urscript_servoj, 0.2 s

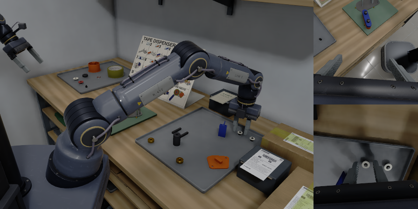R joints 59 48 -1 47 -10 68 -22, 349 -724 27, 0 0 -100, -57 -82 0, 34. L joints 17 34 22 73 3 76 -91, 538 171 225, -2 -57 -82, -100 4 0, 110. Torso joints 480. Base. Camera -522 -411 607, 88 3 -47, 3 -100 0
servoj([1.0283, 0.8375, -0.0117, 0.8243, -0.1829, 1.1806, -0.3853]) # right
rq_move(177) # right
servoj([0.3031, 0.5907, 0.3884, 1.2802, 0.0506, 1.3190, -1.5908]) # left
rq_move(0) # left
set_torso([0.480])
set_base([0.000, 0.000, 0.0000])

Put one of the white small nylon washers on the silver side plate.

servoj([1.0283, 0.8373, -0.0121, 0.8310, -0.1831, 1.1738, -0.3843]) # right
set_base([0.000, 0.000, 0.0006])
